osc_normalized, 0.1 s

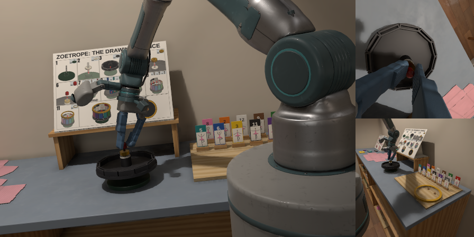R 477 445 867, -14 25 -96, -47 83 29, 15. Base. Camera -696 223 1213, 97 4 -23, 1 -99 -11

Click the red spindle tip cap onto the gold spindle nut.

[-0.002, 0.000, -0.005, 0.000, 0.000, 0.000, 0.78, 0.000, 0.000, 0.000]
